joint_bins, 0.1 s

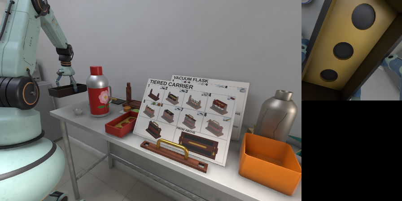R joints -26 15 105 1 49 -53, 410 222 1001, 2 10 -99, 20 97 10, 105, tips 0 -79 146, 35 35 147, -41 34 149. Torso joints 255. Base. Camera -342 -585 1238, 91 25 -32, 27 -96 3

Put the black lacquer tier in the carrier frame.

128 129 130 129 126 127 163 128 128 128 128 128 128 128 128 128 135 128 128 128
